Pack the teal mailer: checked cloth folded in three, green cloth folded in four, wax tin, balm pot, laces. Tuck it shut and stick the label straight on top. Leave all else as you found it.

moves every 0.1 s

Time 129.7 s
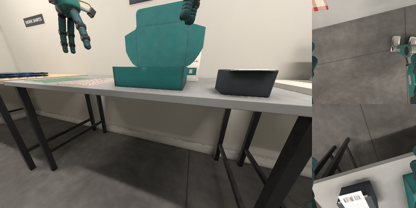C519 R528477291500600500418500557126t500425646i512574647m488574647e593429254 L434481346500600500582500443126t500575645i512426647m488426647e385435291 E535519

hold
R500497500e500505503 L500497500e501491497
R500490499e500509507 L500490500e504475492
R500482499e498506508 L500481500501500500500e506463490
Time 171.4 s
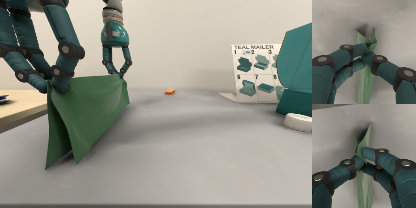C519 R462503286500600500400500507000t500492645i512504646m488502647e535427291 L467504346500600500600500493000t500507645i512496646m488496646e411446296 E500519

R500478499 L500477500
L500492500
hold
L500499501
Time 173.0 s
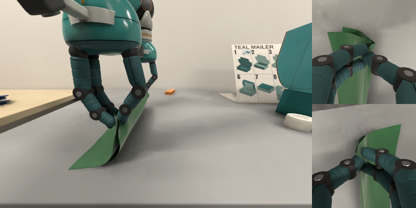C519 R486518285501600500400501507000t500492645i512504646m488502647e552429296 L492517345500600500600500493000t500507645i512496646m488496646e429452302 E500519

R530526498 L530526499
R530526497 L529525499
R530527497e519508503 L529525498
R528525497i500482490e517508502 L528524499t500477487e528512501
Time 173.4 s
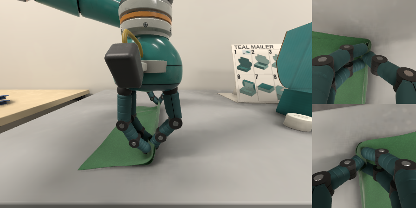C519 R499529284500600500400500507000t500492645i512504646m488502647e561433298 L504529344500600500600500493000t500507645i512496646m488496646e440459304 E500519

R518515498t500516491i500489494m500489493 L517514500t500485491i500510494m500510494
Rt500501497i500503498m500504498 L506504500t500500498i500496499m500497499
R500501499t500490500i500512500m500514500 Lt500511500i500487500m500488500
Rt500488501i500514501m500516501 Lt500513501i500486501m500486501
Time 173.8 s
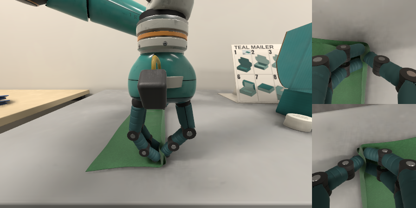C519 R502532283500600500400500507005t500488644i512510646m488509646e564435298 L508531344500600500600500493004t500511644i512490645m488490646e445461304 E500519

Rt500487502i500513502m500515501 Lt500514502i500486502m500487501
Rt500494501i500506501m500507501 Lt500506501i500494501m500494501
Rt500499500i500501500m500502500 Lt500501500m500499500
Rm500499500 Li500501500
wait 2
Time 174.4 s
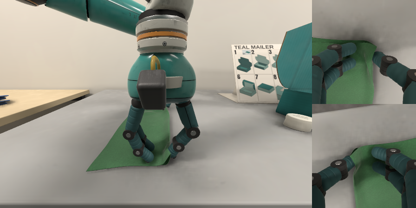C519 R502532284500600500400500507021t500480646i512518647m488519647e564435298 L507531344500600500600500493021t500519645i512482647m488481647e445461304 E500519

R502478503 L498479498
R504458505500499501500t500496500i500504500m500504500 L495459496499499500500t500504500i500495500m500496500
R506457505501493501500t500490500i500510500m500510500 L490457493499494500500t500510500i500490500m500490500
R508468506501487500500t500491500m500509500 L484469492498488500500m500491500
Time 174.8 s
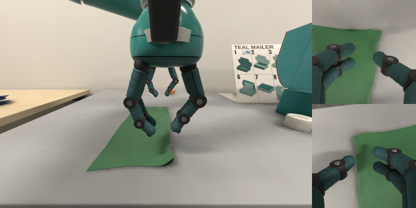C519 R503518285499600501400499503027t500477646i512521647m488522647e571428295 L505518342500600500600500497027t500523645i512478647m488478647e441454303 E500519

R509477508502484500500e516490491 L480478493498484499500
R509484508502483500500e514494493 L479484494498483499500
R509487507502483500500e515496494 L480487493497483500500
R509487507502483500500 L480487493497483500500
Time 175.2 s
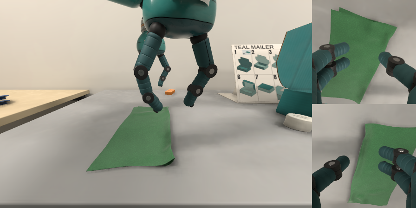C519 R507510289498600504403499478040t500471646i512528647m488528647e578425291 L496510339502600497598499522040t500529645i512472647m488472647e431448302 E500519

R509488508502483500500 L480488493498482500500
R509489508502483500500 L480488493498483500500
R508490509502483500500 L482490492498483499500
R506492509501483501500 L483493491498483499500
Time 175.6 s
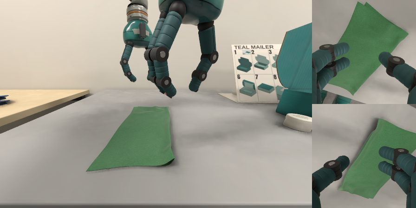C519 R511505292496600506412500453040t500471646i512528647m488528647e585425289 L488505336504600495588499547040t500529645i512472647m488472647e422445299 E500519

R504496511501483501500 L485496490498483499500
R502499513502483501500 L487499489498483498500
R501501513502483502500e506504499 L488501488498483498500
R500502513502483502500 L488502487498483498500
